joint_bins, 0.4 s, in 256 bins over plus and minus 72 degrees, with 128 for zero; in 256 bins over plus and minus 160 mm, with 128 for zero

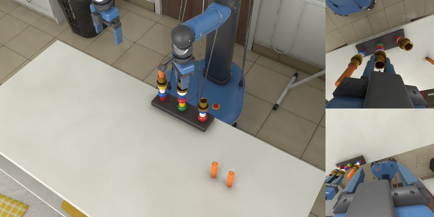R joints -21 48 66 0 -114 21, 638 3 326, 0 0 -100, 0 -100 0, 94. L joints 8 20 88 0 -108 150, 549 277 183, 0 0 -100, 38 93 0, 29. Torso joints 786. Camera 1276 888 1217, -44 -44 -78, -67 74 -4

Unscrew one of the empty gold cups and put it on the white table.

128 128 128 128 128 128 255 128 128 128 128 128 128 121 128
